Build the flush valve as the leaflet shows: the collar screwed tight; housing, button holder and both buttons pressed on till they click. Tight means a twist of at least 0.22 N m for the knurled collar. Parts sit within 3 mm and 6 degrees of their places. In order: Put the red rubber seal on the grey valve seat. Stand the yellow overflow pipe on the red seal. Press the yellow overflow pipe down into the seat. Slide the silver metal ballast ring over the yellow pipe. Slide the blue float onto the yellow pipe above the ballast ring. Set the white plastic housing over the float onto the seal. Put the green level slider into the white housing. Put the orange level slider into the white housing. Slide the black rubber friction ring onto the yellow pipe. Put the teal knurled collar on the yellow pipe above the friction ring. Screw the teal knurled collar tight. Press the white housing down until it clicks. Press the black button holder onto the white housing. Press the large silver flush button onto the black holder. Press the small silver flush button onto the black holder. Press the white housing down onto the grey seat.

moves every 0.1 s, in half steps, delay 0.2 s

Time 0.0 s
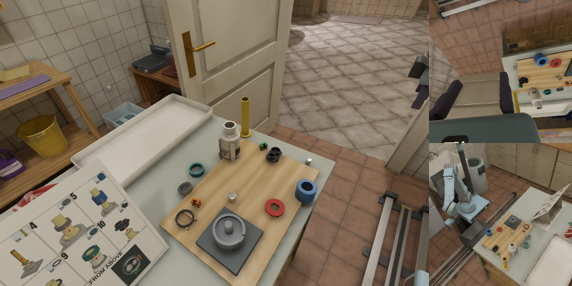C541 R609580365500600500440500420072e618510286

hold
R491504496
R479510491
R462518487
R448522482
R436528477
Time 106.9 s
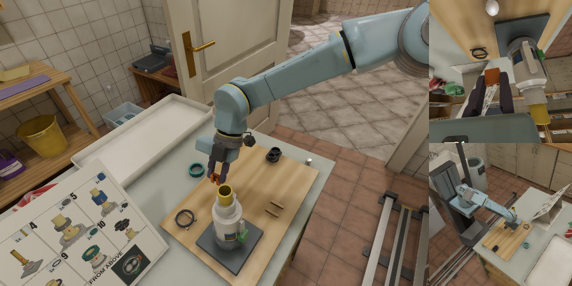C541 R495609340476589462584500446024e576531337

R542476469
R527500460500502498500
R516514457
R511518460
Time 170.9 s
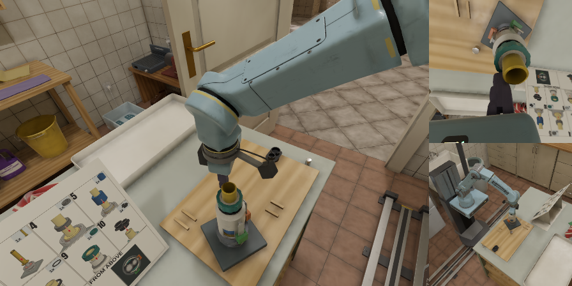C541 R496597327499600499472499404000e563508298

R495494505500500500540
R497486505500500500540
R500478502500500500537
R500466500
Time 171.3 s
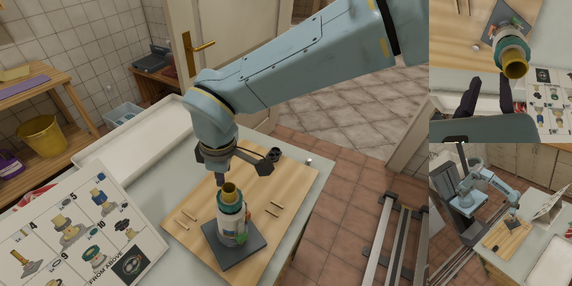C541 R495596328499600499472499404042e562509299

R500462500500498500500
R502470491500488500500
R508484482500476500500
R513492476500468500500
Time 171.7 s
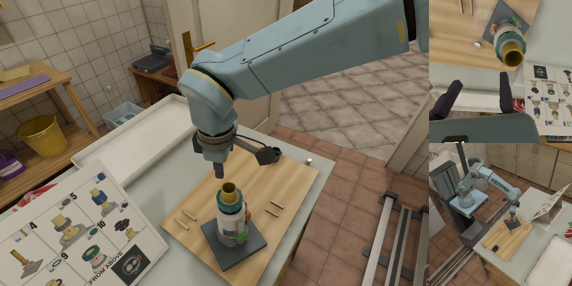C541 R495588328499600499473499404072e564507297

R514498476500466500500
R514500474500464500500
R513498472502464500500
R513496470502464500500
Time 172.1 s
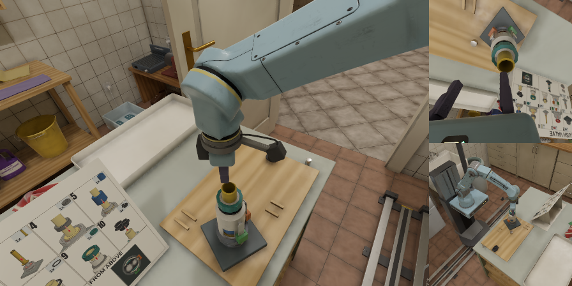C541 R497587324499600499493499400072e567504296

R511498468500464500500
R512498472500464500500
R514498476500466500500
R510500483500466500500
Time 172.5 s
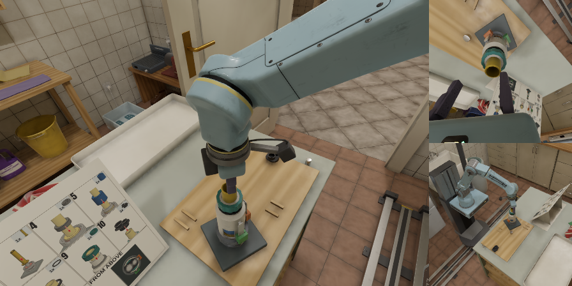C541 R500587316500600500525500403072e571501294

R507500494500464498500
R507500504500464498500
R508500506500464500500
R508502506500466500500
